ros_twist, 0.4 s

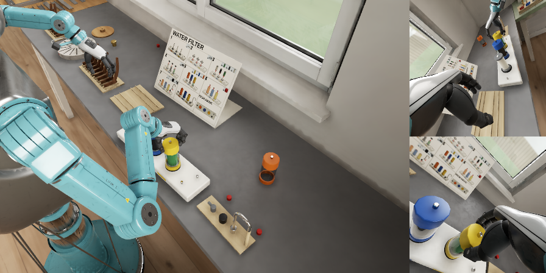R 410 -187 151, 1 0 -100, 99 -17 1, 50, tips 15 13 124, 23 78 125, 6 77 125. L 422 252 234, 0 0 -100, -58 82 0, 62, tips 15 -8 125, 24 -85 126, 6 -85 126. Base. Camera 2 -773 948, 48 49 -73, 71 -70 0

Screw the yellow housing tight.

right_twist: {linear: {x: 0.000, y: 0.000, z: 0.001}, angular: {x: 0.00, y: 0.01, z: -0.16}}
right_gripper: {position: 0.035}
right_thumb: {thumb_x: 0.000, thumb_y: 0.000, thumb_z: 0.000}
right_index: {index_x: 0.000, index_y: 0.000, index_z: 0.000}
right_middle: {middle_x: 0.000, middle_y: 0.000, middle_z: 0.000}
left_twist: {linear: {x: 0.000, y: 0.000, z: 0.000}, angular: {x: 0.00, y: 0.00, z: 0.00}}
left_gripper: {position: 0.062}
left_thumb: {thumb_x: 0.000, thumb_y: 0.000, thumb_z: 0.000}
left_index: {index_x: 0.000, index_y: 0.000, index_z: 0.000}
left_middle: {middle_x: 0.000, middle_y: 0.000, middle_z: 0.000}
cmd_vel: {linear: {x: 0.000, y: 0.000}, angular: {z: 0.000}}
